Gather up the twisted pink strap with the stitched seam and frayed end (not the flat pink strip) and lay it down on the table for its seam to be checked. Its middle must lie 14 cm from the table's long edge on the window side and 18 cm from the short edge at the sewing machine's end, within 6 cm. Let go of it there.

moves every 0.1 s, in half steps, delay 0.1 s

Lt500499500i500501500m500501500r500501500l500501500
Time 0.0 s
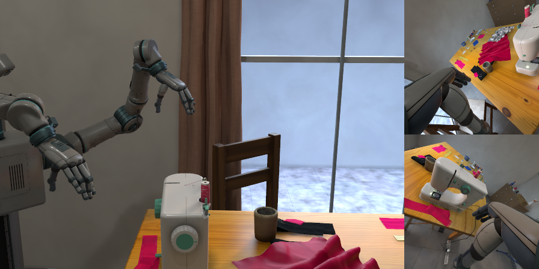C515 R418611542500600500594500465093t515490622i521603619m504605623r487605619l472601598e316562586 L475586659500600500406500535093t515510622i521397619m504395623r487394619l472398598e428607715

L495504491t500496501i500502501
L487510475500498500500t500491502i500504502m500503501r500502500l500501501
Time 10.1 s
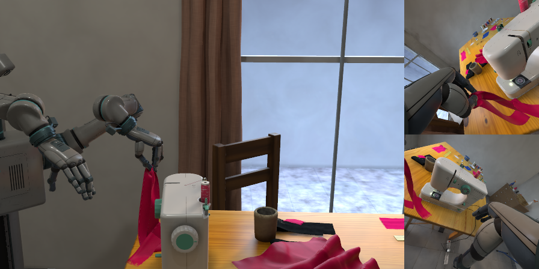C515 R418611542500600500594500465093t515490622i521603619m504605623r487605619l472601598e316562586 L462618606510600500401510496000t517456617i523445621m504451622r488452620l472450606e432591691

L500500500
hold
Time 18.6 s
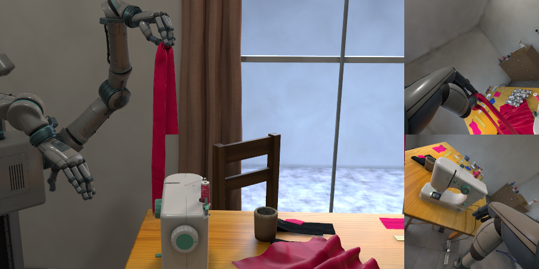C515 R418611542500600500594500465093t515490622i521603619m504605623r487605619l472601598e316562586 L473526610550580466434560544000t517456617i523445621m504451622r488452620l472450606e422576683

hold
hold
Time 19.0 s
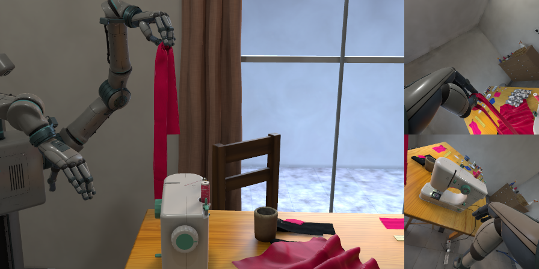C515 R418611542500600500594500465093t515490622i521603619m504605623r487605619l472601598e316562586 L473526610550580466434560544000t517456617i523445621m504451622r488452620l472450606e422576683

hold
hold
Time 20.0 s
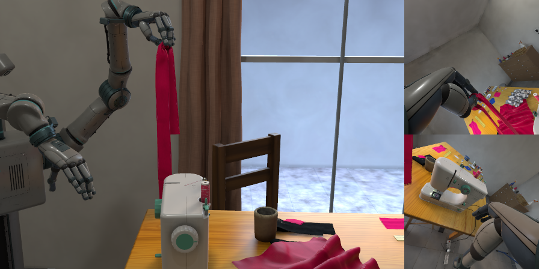C515 R418611542500600500594500465093t515490622i521603619m504605623r487605619l472601598e316562586 L473526610550580466434560544000t517456617i523445621m504451622r488452620l472450606e422576683

hold
hold
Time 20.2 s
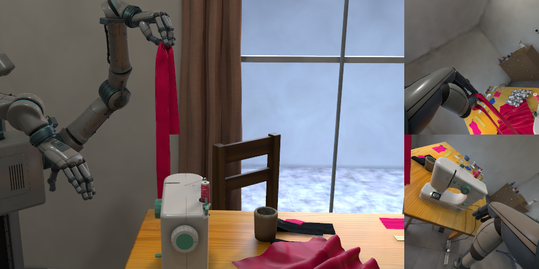C515 R418611542500600500594500465093t515490622i521603619m504605623r487605619l472601598e316562586 L473526610550580466434560544000t517456617i523445621m504451622r488452620l472450606e422576683

hold
hold
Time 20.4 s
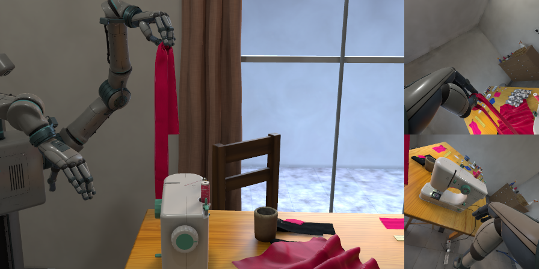C515 R418611542500600500594500465093t515490622i521603619m504605623r487605619l472601598e316562586 L473526610550580466434560544000t517456617i523445621m504451622r488452620l472450606e422576683

hold
hold
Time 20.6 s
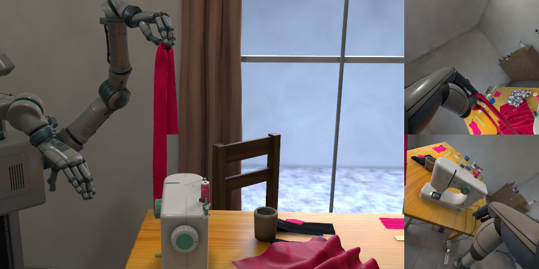C515 R418611542500600500594500465093t515490622i521603619m504605623r487605619l472601598e316562586 L473526610550580466434560544000t517456617i523445621m504451622r488452620l472450606e422576683

hold
L500514504500506500500e513516509
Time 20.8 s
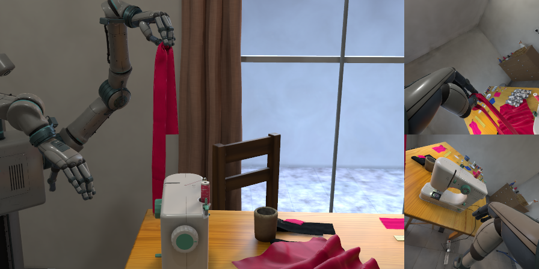C515 R418611542500600500594500465093t515490622i521603619m504605623r487605619l472601598e316562586 L473526610550580466434560544000t517456617i523445621m504451622r488452620l472450606e422576683

L499528507500512500500e522528522
L504534512501514502500e522530527
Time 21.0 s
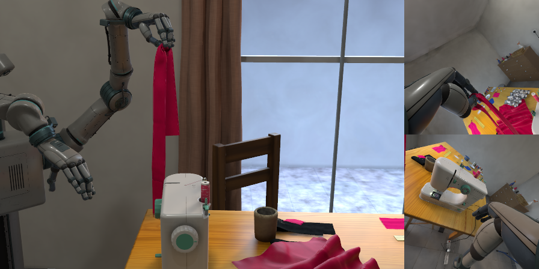C515 R418611542500600500594500465093t515490622i521603619m504605623r487605619l472601598e316562586 L472527610549580465435560546000t517456617i523445621m504451622r488452620l472450606e423578684

L505532513501514502500
L504532512501514502500
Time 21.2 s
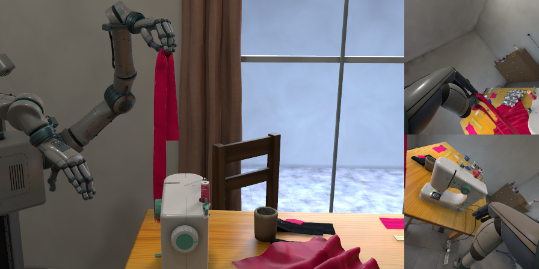C515 R418611542500600500594500465093t515490622i521603619m504605623r487605619l472601598e316562586 L473532611547580462437560550000t517456617i523445621m504451622r488452620l472450606e426581687

L505530511501514502500
L508530512503516501500
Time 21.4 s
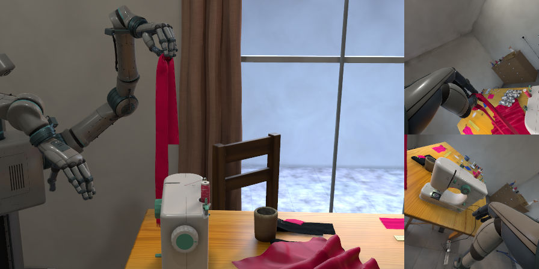C515 R418611542500600500594500465093t515490622i521603619m504605623r487605619l472601598e316562586 L473535613544580460440560553000t517456617i523445621m504451622r488452620l472450606e428584690

L510530515503514501500
L513530516501514502500
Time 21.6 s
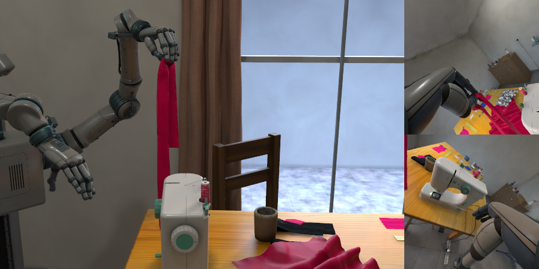C515 R418611542500600500594500465093t515490622i521603619m504605623r487605619l472601598e316562586 L474539614542581459443559557000t517456617i523445621m504451622r488452620l472450606e429587692

L515528517502514504500
L517526516
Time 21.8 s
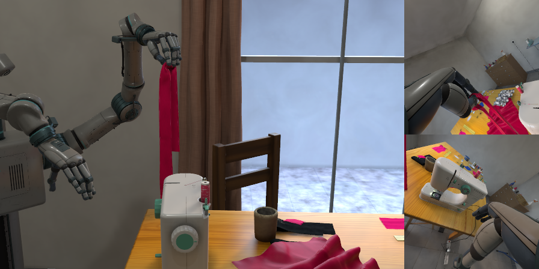C515 R418611542500600500594500465093t515490622i521603619m504605623r487605619l472601598e316562586 L475542616539581457445558560000t517456617i523445621m504451622r488452620l472450606e430590695

L518524513501504502500
L518524513501502502500
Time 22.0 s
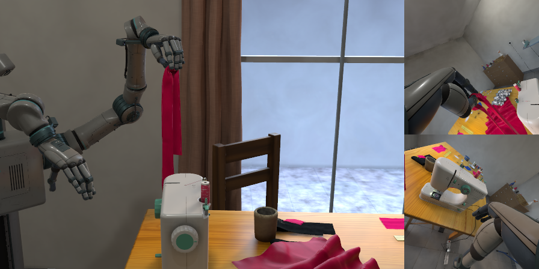C515 R418611542500600500594500465093t515490622i521603619m504605623r487605619l472601598e316562586 L477545617538582456446558562000t517456617i523445621m504451622r488452620l472450606e431593697

L520526512502500504500
L521528514504500503500
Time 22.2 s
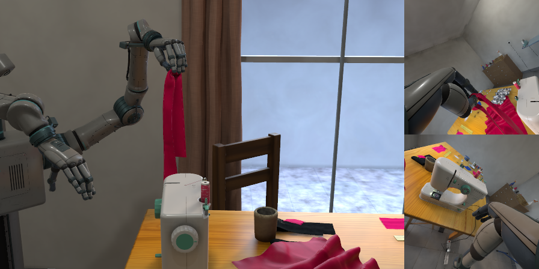C515 R418611542500600500594500465093t515490622i521603619m504605623r487605619l472601598e316562586 L479547619537582456446557562000t517456617i523445621m504451622r488452620l472450606e432595698

L522526516
L525528519503500501500
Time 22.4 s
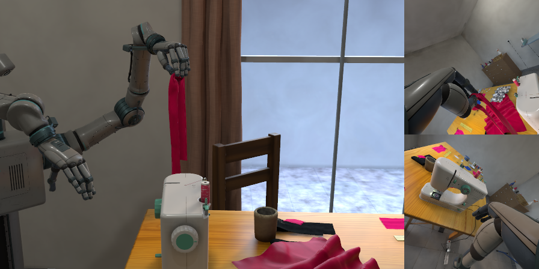C515 R418611542500600500594500465093t515490622i521603619m504605623r487605619l472601598e316562586 L481550620536583457446556563000t517456617i523445621m504451622r488452620l472450606e432596700

L525530519504502503500
L525530519
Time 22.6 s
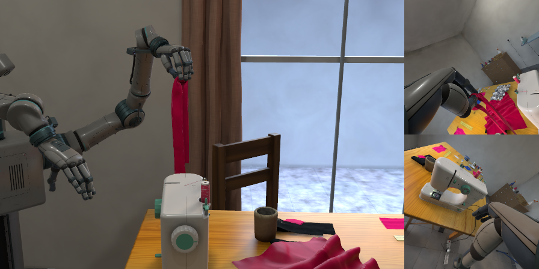C515 R418611542500600500594500465093t515490622i521603619m504605623r487605619l472601598e316562586 L484554623536583458446555563000t517456617i523445621m504451622r488452620l472450606e432598701

L526530516502500504500
L524530517504500503500
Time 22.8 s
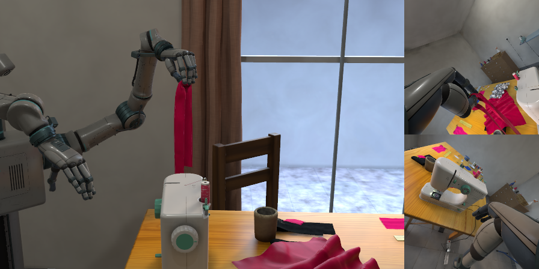C515 R418611542500600500594500465093t515490622i521603619m504605623r487605619l472601598e316562586 L487557625535584459446554564000t517456617i523445621m504451622r488452620l472450606e433600703

L525530519
L526532520503502501500
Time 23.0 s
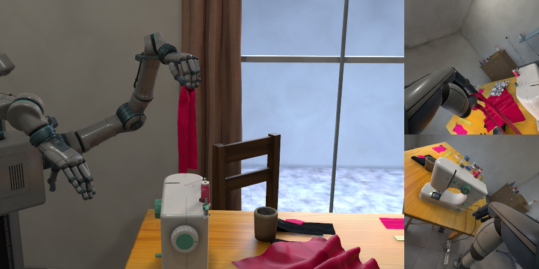C515 R418611542500600500594500465093t515490622i521603619m504605623r487605619l472601598e316562586 L489560626534585460445553565000t517456617i523445621m504451622r488452620l472450606e433602704

L528534520504502503500
L528534520
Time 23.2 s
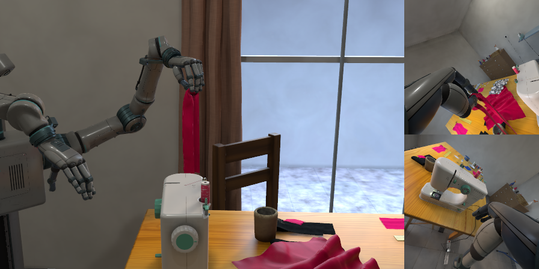C515 R418611542500600500594500465093t515490622i521603619m504605623r487605619l472601598e316562586 L491563628534585460445552566000t517456617i523445621m504451622r488452620l472450606e433604705

L528532520502500504500
L529532521504500503500
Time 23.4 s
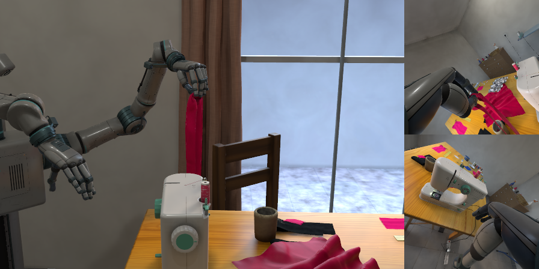C515 R418611542500600500594500465093t515490622i521603619m504605623r487605619l472601598e316562586 L494567630533586461445551566000t517456617i523445621m504451622r488452620l472450606e433606707

L528534520504502503500
L530536520
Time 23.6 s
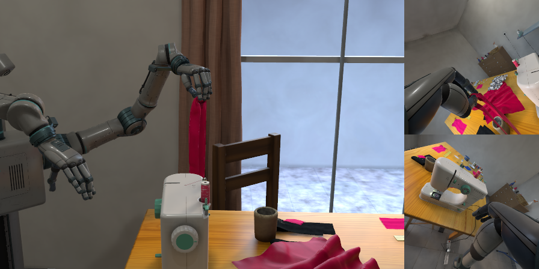C515 R418611542500600500594500465093t515490622i521603619m504605623r487605619l472601598e316562586 L497570632532587462445550567000t517456617i523445621m504451622r488452620l472450606e433607708

L530534520504500503500
L528534520504500503500
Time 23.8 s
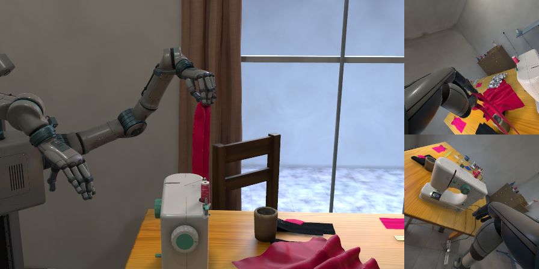C515 R418611542500600500594500465093t515490622i521603619m504605623r487605619l472601598e316562586 L502575635530588462445548568000t517456617i523445621m504451622r488452620l472450606e433609709

L528534520504500503500
L528532520
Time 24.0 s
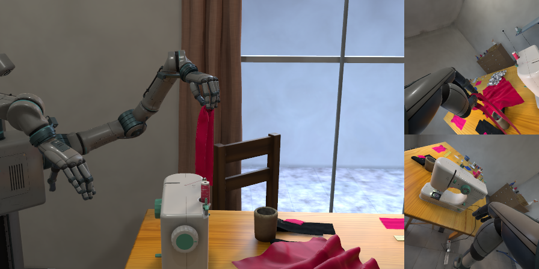C515 R418611542500600500594500465093t515490622i521603619m504605623r487605619l472601598e316562586 L505579637529588464444547568000t517456617i523445621m504451622r488452620l472450606e433610709

L529532517503502501500
L528532520504502503500
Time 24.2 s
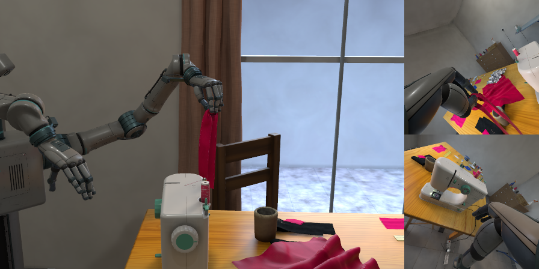C515 R418611542500600500594500465093t515490622i521603619m504605623r487605619l472601598e316562586 L507582639529589464444546569000t517456617i523445621m504451622r488452620l472450606e433611710

L526532520
L525532519502500504500
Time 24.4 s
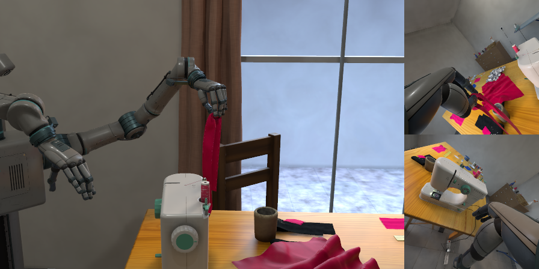C515 R418611542500600500594500465093t515490622i521603619m504605623r487605619l472601598e316562586 L510586642528590465444544570000t517456617i523445621m504452622r488452620l472450606e433612710

L524532517504500503500
L524530517
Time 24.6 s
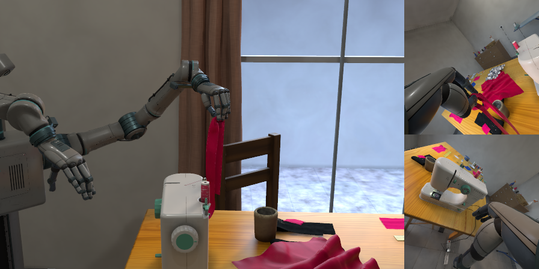C515 R418611542500600500594500465093t515490622i521603619m504605623r487605619l472601598e316562586 L513589644526590466443543570000t517456617i523445621m504452622r488452620l472450606e433613711

L524530517503500501500
L524528517
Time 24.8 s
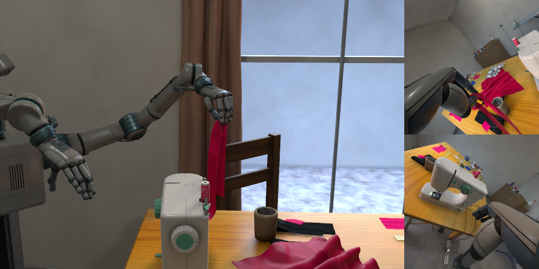C515 R418611542500600500594500465093t515490622i521603619m504605623r487605619l472601598e316562586 L516593646526591467443542571000t517456617i523445621m504452622r488452620l472450606e433613711

L523526515502502504500
L523526515
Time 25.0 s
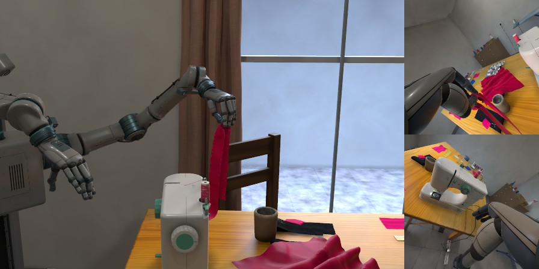C515 R418611542500600500594500465093t515490622i521603619m504605623r487605619l472601598e316562586 L518596647526591468443541571000t517456617i523445621m504452622r488452620l472450606e433614711

L521526514503500501500
L521524514503500501500e505508493
